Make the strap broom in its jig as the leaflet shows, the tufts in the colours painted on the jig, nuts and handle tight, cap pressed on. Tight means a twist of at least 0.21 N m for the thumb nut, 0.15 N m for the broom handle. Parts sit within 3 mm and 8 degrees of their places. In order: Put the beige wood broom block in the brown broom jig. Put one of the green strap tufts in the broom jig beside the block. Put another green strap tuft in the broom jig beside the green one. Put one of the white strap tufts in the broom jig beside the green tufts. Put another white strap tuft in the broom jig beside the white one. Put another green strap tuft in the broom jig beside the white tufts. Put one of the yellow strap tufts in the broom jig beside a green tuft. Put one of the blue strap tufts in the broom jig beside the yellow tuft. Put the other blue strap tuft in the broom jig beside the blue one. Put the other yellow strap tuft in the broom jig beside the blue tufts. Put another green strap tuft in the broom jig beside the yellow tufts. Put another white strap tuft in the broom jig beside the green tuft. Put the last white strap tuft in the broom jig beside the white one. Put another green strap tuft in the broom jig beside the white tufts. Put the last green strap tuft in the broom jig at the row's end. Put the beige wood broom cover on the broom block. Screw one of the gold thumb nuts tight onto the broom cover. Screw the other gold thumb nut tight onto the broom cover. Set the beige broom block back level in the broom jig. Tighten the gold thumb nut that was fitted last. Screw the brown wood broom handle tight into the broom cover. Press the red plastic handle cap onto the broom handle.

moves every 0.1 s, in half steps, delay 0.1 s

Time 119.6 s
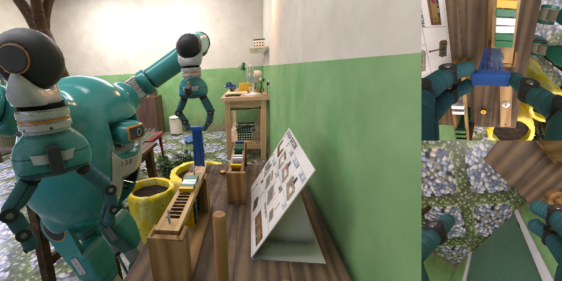C516 R444553330499600500581500558083t500449645i512550647m488550647e370490327 L483542436502600501401502516037t500527645i512474647m488472647e486476510

L460500403498500499500
L465504413
L475520439e487504436
Re498494499 L486536463
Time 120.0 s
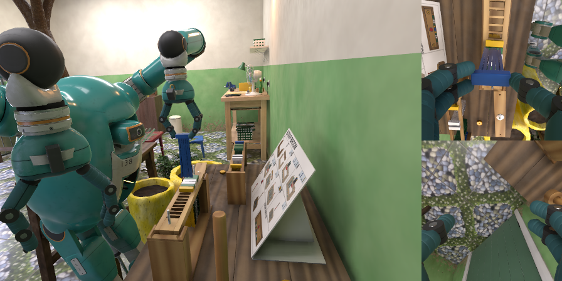C516 R444553330500600500581500558083t500449645i512550647m488550647e369490327 L475544418502600501401502516037t500527645i512474647m488472647e483477492

L494538485e502516481
L499528494498500499500
L502528501
L502516501
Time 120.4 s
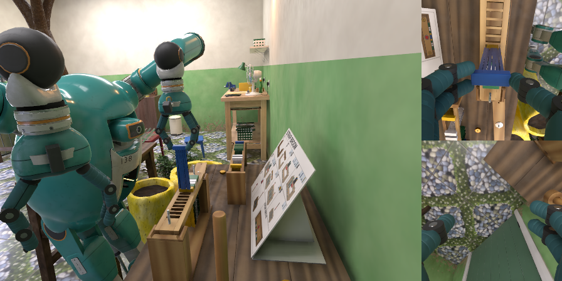C516 R444553330499600500581500558083t500449645i512550647m488550647e370489327 L474551416502600500401502516037t500527645i512474647m488472647e484480489

hold
hold
hold
hold
L498502499500502500500
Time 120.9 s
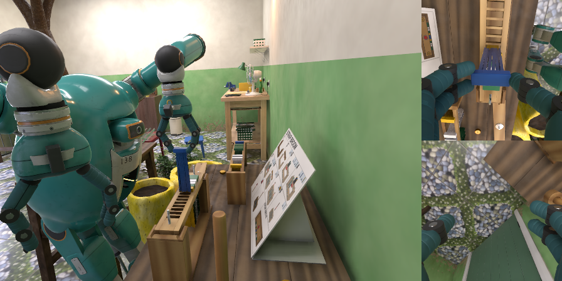C516 R444553330500600500581500558083t500449645i512550647m488550647e370489327 L474551416503600500401503516037t500527645i512474647m488472647e484480489

L498506499498502499500
L498508499497502500500
L498506499497502500500
L500506500
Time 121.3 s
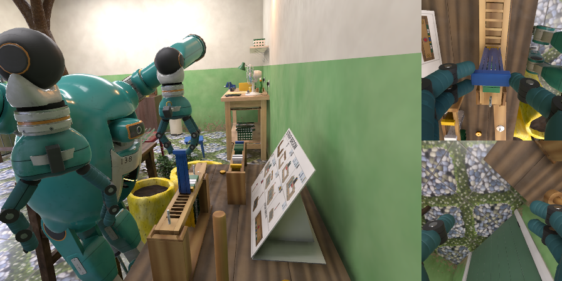C516 R444553330500600500581500558083t500449645i512550647m488550647e370489327 L474552416502600499401503517037t500527645i512474647m488472647e485481489

L500506500
hold
L500502500
hold
hold
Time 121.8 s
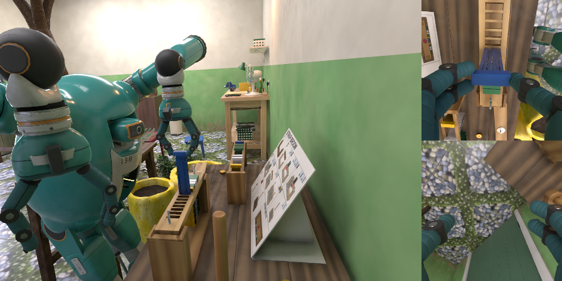C516 R444553330500600500581500558083t500449645i512550647m488550647e370489327 L474554416503600498402503517037t500527645i512474647m488472647e485481489

L500502500
L500506500
L500508500
L500506500
hold
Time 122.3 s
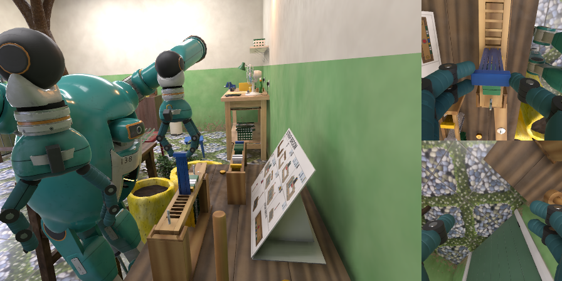C516 R444553330500600500581500558083t500449645i512550647m488550647e370489327 L474555416503600498402503517037t500527645i512474647m488472647e485482489

hold
hold
L499506502
L499516502
L500528500
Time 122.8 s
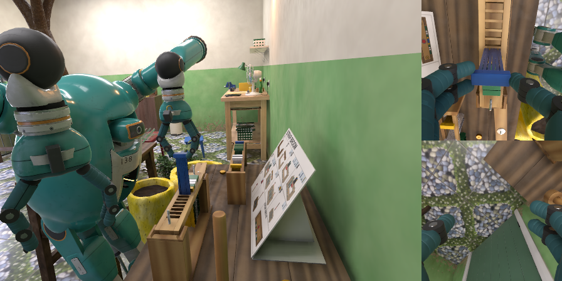C516 R444553330500600500581500558083t500449645i512550647m488550647e370489327 L474556416503600498402503517037t500527645i512474647m488472647e486483489

L500536500
L498542499
L498546499
L500550500
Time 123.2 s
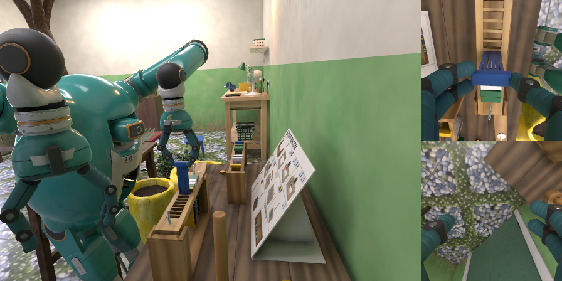C516 R444553330500600500581500558083t500449645i512550647m488550647e370489327 L474564416503600498402503517037t500527645i512474647m488472647e487487487

L502550501e506520489
L502550501
L500550500
L501540498
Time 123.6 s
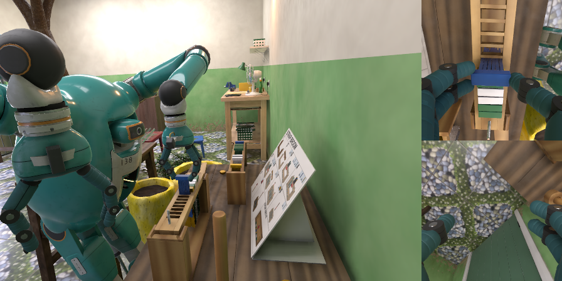C516 R444553330500600500581500558083t500449645i512550647m488550647e369489327 L474575416503600499402503517037t500527645i512474647m488472647e488492485

L500534500
L500524500
L500516500
hold
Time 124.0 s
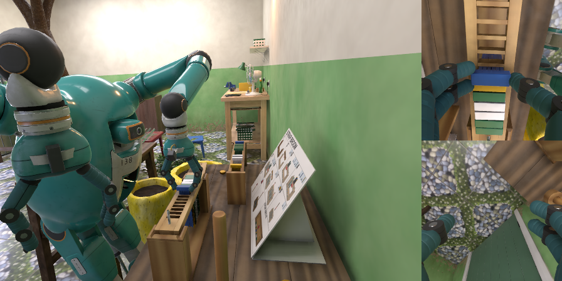C516 R444553330500600500581500558083t500449645i512550647m488550647e369489327 L474581416503600498402503517037t500527645i512474647m488472647e489495484

L500502500
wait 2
Lt500495499i500504499m500505499
Lt500501500i500501500m500501500
Lt500502500i500498500m500498500
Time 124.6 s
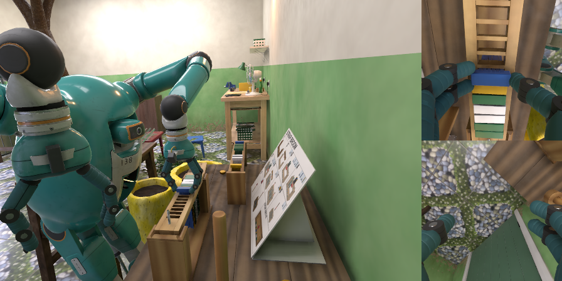C516 R444553330500600500581500558083t500449645i512550647m488550647e369489327 L474582416503600498402503517038t500528645i512474647m488472647e489496484

Lt500502500i500497500m500497500
Lt500503500i500496500m500496500
Lt500507500i500491500m500492500
Lt500507500
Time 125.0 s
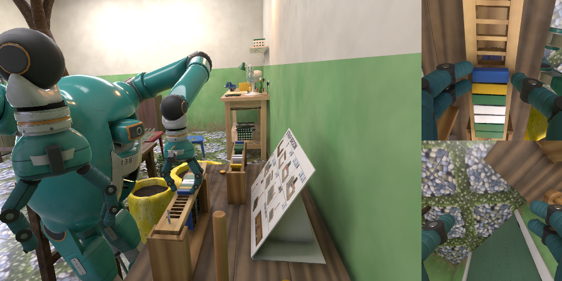C516 R444553330500600500581500558083t500449645i512550647m488550647e369489327 L474582416503600498402503517046t500532645i512469647m488468647e489496484

Lt500506500m500495500
hold
hold
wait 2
L500492500
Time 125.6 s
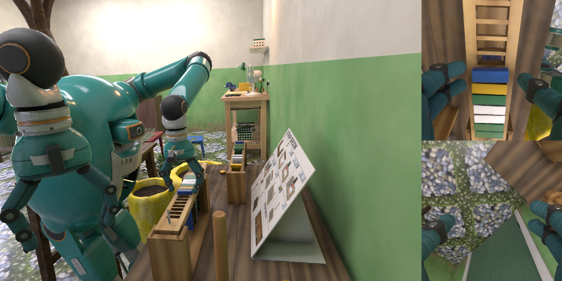C516 R444553330500600500581500558083t500449645i512550647m488550647e369489327 L474582416503600498402503517057t500538645i512464647m488463647e489496484

L500480500
L500460503
L502444507
L510440526e497460536
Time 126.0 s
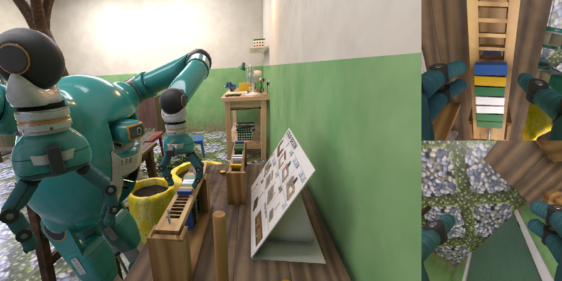C516 R444553330500600500581500558083t500449645i512550647m488550647e369489327 L474574417503600498402503517057t500538645i512464647m488463647e489492487

L520452552
L528472574
L534494589
L539502595502500501500
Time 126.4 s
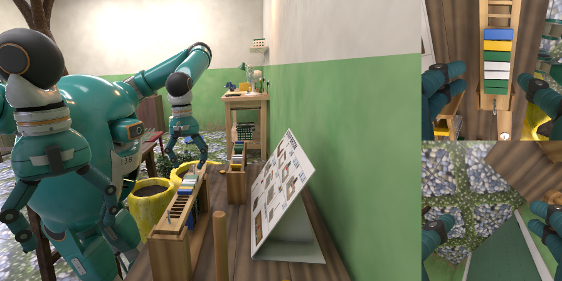C516 R444553330499600500581500558083t500449645i512550647m488550647e370489327 L479568428503600498402503517057t500538645i512464647m488463647e490487497

L542504598e505498596
L539504598
L538502597502498501500
L539500598
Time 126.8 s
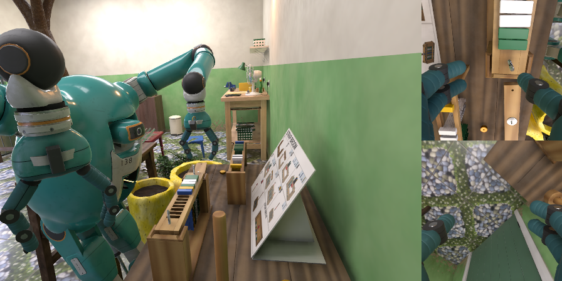C516 R444553330500600500581500558083t500449645i512550647m488550647e369489327 L489568452502600498401503517057t500538645i512464647m488463647e491487524

L539504598e479504593
L538506597
L538506597502500501500
L539504595
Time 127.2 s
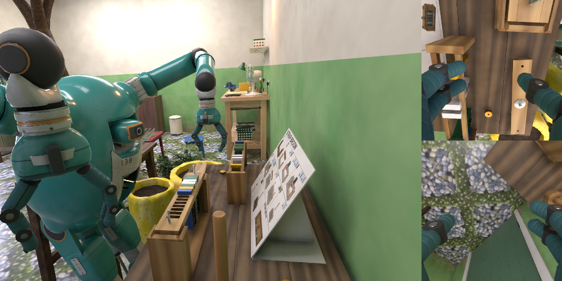C516 R444553330500600500581500558083t500449645i512550647m488550647e369489327 L496569470502600498401502517057t500538645i512464647m488463647e487488540

L540500594e460506576
L540498597
L539500598
L538506597
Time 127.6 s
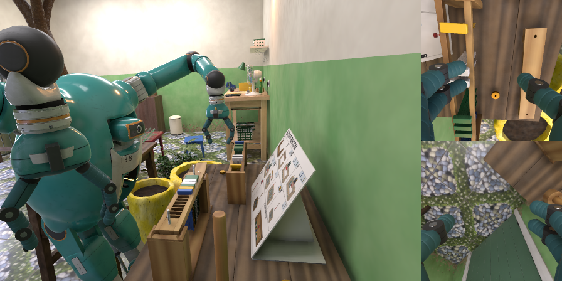C516 R444553330500600500581500558083t500449645i512550647m488550647e369488327 L505569491502600499401502517057t500538645i512464647m488463647e479490557

L542498595
L542500595
L542504595502498501500
L540504594e470504527
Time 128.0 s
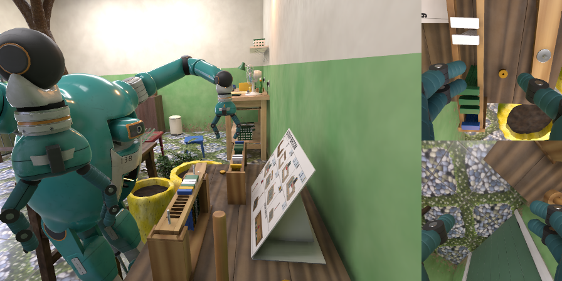C516 R444553330500600500581500558083t500449645i512550647m488550647e370489327 L514569511501600499401501517057t500538645i512464647m488463647e470494569

L539504595
L539502595
L539504595502500501500
L542500595
